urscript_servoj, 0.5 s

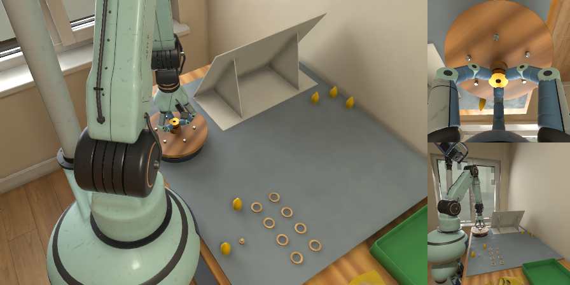R joints -51 30 134 -13 14 -83, 215 276 88, 0 0 -100, -84 54 0, 24, tips 0 -21 132, 17 10 132, -18 10 132. Torso joints 321. Base. Camera -58 -399 844, 34 56 -76, 85 -53 -1
servoj([-0.8934, 0.5194, 2.3351, -0.2275, 0.2441, -1.4561])
rq_move(211)
set_thumb([0.000, -0.021, 0.132])
set_index([0.017, 0.010, 0.132])
set_middle([-0.018, 0.010, 0.132])
set_torso([0.321])
set_base([0.000, 0.000, 0.0000])

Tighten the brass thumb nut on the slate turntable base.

servoj([-0.8889, 0.5220, 2.3296, -0.2037, 0.2515, -0.3970])
rq_move(238)
set_thumb([0.000, -0.009, 0.124])
set_index([-0.002, -0.001, 0.118])
set_middle([0.002, -0.001, 0.117])
set_base([0.000, 0.000, -0.0001])
